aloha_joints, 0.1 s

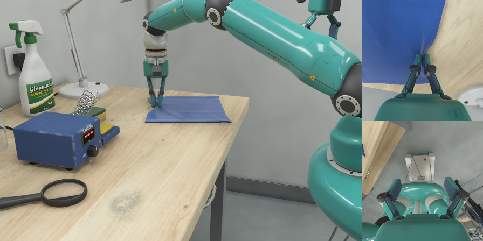R joints -33 20 99 -17 73 40, 408 -51 1086, 0 0 -100, 0 -100 0, 96. L joints 14 53 51 -21 71 -33, 621 370 906, 0 0 -100, 43 90 0, 5. Torso joints 541. Camera -407 833 1270, 83 -44 -35, -47 -88 0
[0.237, 0.932, 0.893, -0.360, 1.247, -0.576, 0.06, -0.578, 0.350, 1.733, -0.305, 1.270, 0.700, 1.00, 0.541]

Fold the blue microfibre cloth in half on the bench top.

[0.196, 0.859, 1.032, -0.377, 1.196, -0.509, 0.00, -0.578, 0.350, 1.733, -0.305, 1.270, 0.700, 1.00, 0.541]
